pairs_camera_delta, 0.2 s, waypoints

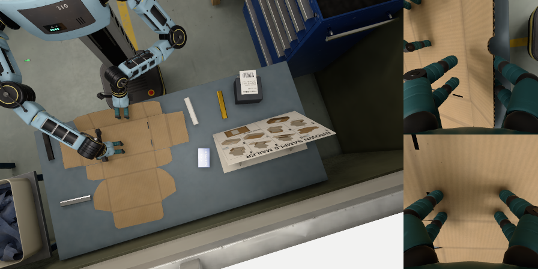R -422 78 1089, 0 12 99, 96 -27 3, 77, tips 19 -46 131, 19 47 131, -19 45 131, -19 -46 131. L -360 -102 1061, -16 52 84, -11 -85 51, 44, tips 19 35 132, 19 -26 130, -19 -26 131, -19 36 131. Base. Camera 1110, 0 -13 -99

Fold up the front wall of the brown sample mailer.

R: position x=-2 y=+0 z=+6 rotation rx=-0.2 ry=+0.0 rz=-0.3 grip=-2 thumb thumb_x=+0 thumb_y=-1 thumb_z=+0 index index_x=+0 index_y=-3 index_z=+1 middle middle_x=+0 middle_y=+0 middle_z=+0 ring ring_x=+0 ring_y=+0 ring_z=+0 | L: position x=+4 y=+14 z=-9 rotation rx=+8.0 ry=-2.3 rz=-2.2 grip=-18 thumb thumb_x=+0 thumb_y=-12 thumb_z=-3 index index_x=+0 index_y=+15 index_z=-4 middle middle_x=+0 middle_y=+15 middle_z=-4 ring ring_x=+0 ring_y=-17 ring_z=-3 | base forward=+0 left=+0 turn_left=+0.0
